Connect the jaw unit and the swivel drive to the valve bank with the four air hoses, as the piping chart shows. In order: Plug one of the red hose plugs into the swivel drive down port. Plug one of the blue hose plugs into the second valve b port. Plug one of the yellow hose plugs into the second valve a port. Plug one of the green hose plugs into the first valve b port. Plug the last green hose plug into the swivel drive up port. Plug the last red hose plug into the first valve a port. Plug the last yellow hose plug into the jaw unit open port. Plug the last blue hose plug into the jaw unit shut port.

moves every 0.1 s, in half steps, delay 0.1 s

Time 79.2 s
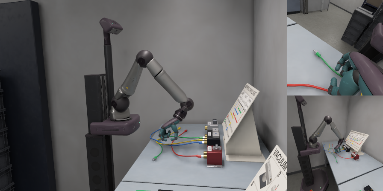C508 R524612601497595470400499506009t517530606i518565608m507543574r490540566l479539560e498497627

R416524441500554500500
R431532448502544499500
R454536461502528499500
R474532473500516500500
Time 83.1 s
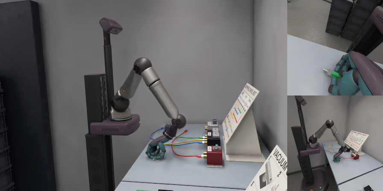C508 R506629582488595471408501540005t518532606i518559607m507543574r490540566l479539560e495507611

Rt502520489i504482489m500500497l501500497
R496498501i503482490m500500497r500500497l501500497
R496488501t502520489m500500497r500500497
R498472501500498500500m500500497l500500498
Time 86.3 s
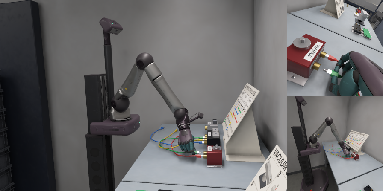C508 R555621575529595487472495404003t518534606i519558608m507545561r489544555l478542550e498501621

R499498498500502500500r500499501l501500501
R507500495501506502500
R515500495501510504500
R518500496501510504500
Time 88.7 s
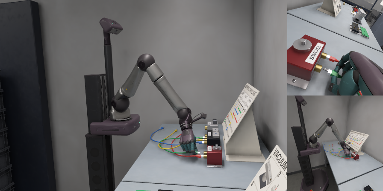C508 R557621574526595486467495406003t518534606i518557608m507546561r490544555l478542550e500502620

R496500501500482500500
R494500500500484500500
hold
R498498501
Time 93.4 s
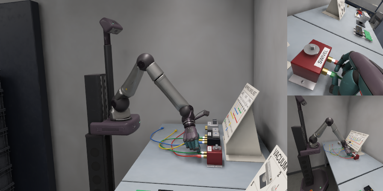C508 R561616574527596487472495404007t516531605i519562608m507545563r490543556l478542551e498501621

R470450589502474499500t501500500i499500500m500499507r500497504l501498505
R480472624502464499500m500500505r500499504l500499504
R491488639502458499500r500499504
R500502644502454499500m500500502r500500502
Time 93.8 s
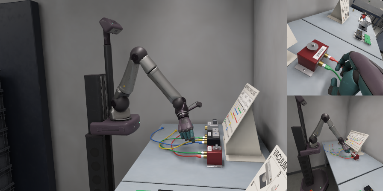C508 R557607587528595491485496401009t517530606i518564608m507543572r490540562l479539557e490491629

R502506645502450499500r500500502l501500501
R502506645502448499500l501500501e487484530
R504506645504446499500
R504506645504446499500
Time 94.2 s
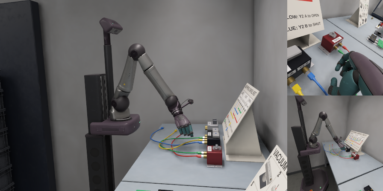C508 R558608613530595501515496401009t517530606i518564608m507543574r490540565l479539559e487487637

R504506645504444499500
R504506645504444499500
R503506643504444501500
R504506645504444501500e518504509
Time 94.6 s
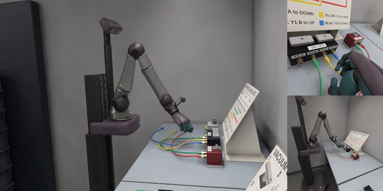C508 R559609639528595512547497412009t517530606i518564608m507543574r490541566l479539559e487485641

R506506644503446501500e525508506
R504506645503448501500
R506506644502450499500
R506510644504454499500
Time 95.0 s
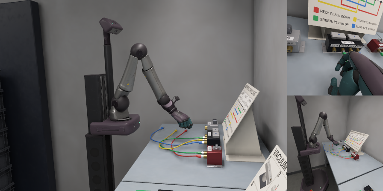C508 R560610665522595522573499432009t517530606i518564608m507543574r490541566l479539559e491487643

R507516640504458499500
R506526621503466501500
R508532595503474501500e571542509
R507534561e564542501
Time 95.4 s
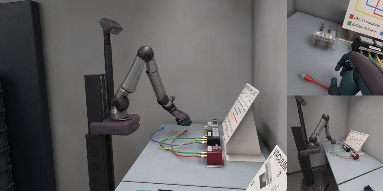C508 R561613690515595528588500453009t517530606i518564608m507543574r490541566l479539559e502491647

R506530534502492499500
R503520514
hold
hold
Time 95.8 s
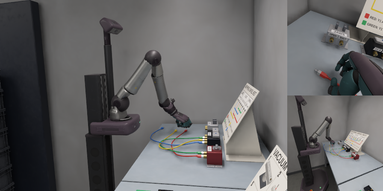C508 R562619698513595529591500459009t517530606i518564608m507543574r490541566l479539559e511498647

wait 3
R497498497
hold
R497498497
hold
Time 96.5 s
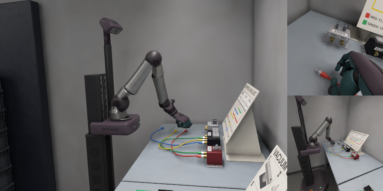C508 R562619698513595530591500459009t517530606i518564608m507543574r490541566l479539559e511498647

hold
R503510509500506500500t500496500i500504500
R507520521500512500500
R511530526500516500500
R511534526497516499500
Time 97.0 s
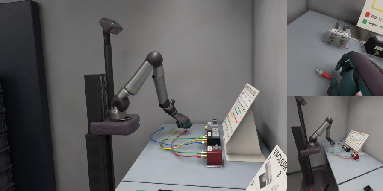C508 R563621700514595529590501457013t517527606i517567608m507543574r490541566l479539559e514500648

R507532519497514499500
R505530513
R502522506
R501516502
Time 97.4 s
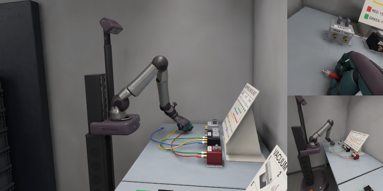C508 R565627703516595527586500449015t517526606i517568608m507543574r490541566l479539559e521506653

R498508501502500499500
hold
Rt500500501
Ri499500500
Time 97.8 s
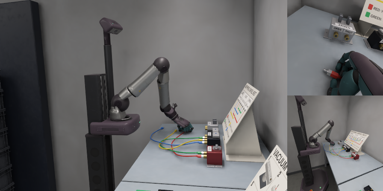C508 R565629704517595527586500449015t517526606i518568608m507543574r490541566l479539559e523508653

hold
Rt500504501i500495500
hold
Rt500504501
Ri501495500
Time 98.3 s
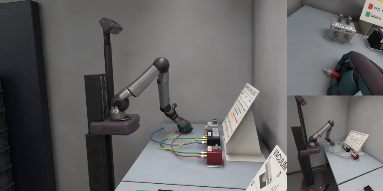C508 R565629704516595528586500449010t518528606i518564607m507543574r490541566l479539559e523508653

hold
Rt500502500i501495500
Rt499503500i500496500
Rt499503500i500496500
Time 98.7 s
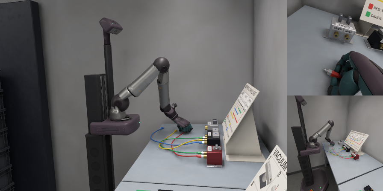C508 R565629704516595528586500449006t518530606i519559607m507543574r490541566l479539559e523508653

Rt500503499i500497499
R497504499t501511495i502490494m500500498r500500498l500500498
Rt502518490i504483488m500500497r500500497
Rt502519490i504482488m500500497l501500497
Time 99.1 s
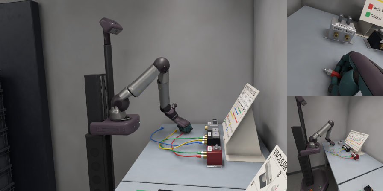C508 R565629704517595527586500449003t518533605i518558607m507543573r490541565l479539558e523508653

R497500499t502520489i504481488m500500497r500500497
R497488499t502519490i504481489m500500497r500500497l501501498
R499472496500502500500m500500497l500500498
R497448486500512500500t502518490i504483490m500500497r500500497l500500498
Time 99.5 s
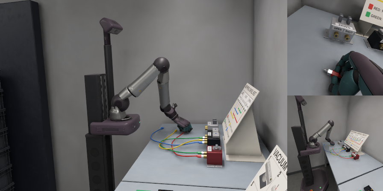C508 R566628704516595527586500449001t518534606i519557606m507543569r490540561l479540556e523508653

R496434472499524498500t501514492i502487493m500500497l500500498
R496436446499538498500t501510495i502491496m500500497r500501497l500501498
R496450423497550499500t500508495i501492496m500500497r500501497l500501498e456462490
R497466412497558499500t501509495l500501498
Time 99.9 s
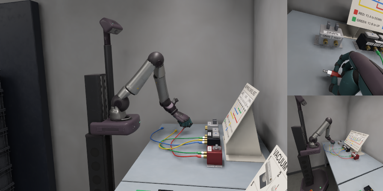C508 R565618698521595524577499436002t517534607i520557607m507543565r490541558l479540553e515499653

R497480412497560499500t502511493i501489494m500501498r500501498
R497488414497562499500t502513492i503487493l500501499
R496492417497562499500t502515491i503485492m500502499r500501499
R496492417497562499500i503486493r499502499l500501499
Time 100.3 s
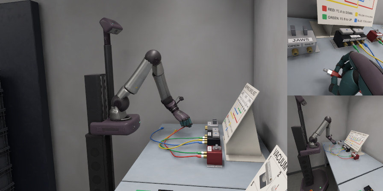C508 R566614682529595514548498412002t518534606i519557607m507544563r490542556l478541551e511496652

R496494417497560499500i503486492
R500496415497560499500
R502498415498560501500t502510494i502491495m500500499
R508504408498562501500t501509494i501492496
